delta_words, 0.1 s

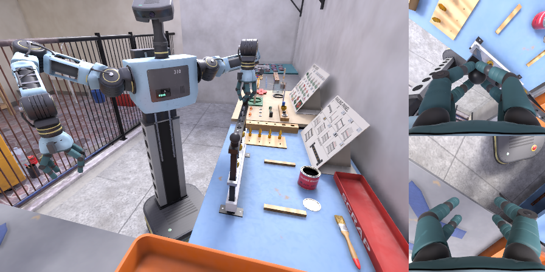R -468 396 532, 0 100 0, 93 0 37, 59, tips 19 -38 131, 19 37 131, -19 37 131, -19 -37 131. L 188 291 917, 0 100 0, 41 0 -91, 0, tips 20 5 127, 19 -9 129, -19 -12 130, -19 14 131. Base. Camera 618, -1 47 88, 100 3 0

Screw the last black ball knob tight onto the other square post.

R right 0 open 1t500500500i500500500m500500500r500500500 L left 1 up 1 near 1 cw 40t499499500i500511495m500512495r500483492 B500500500
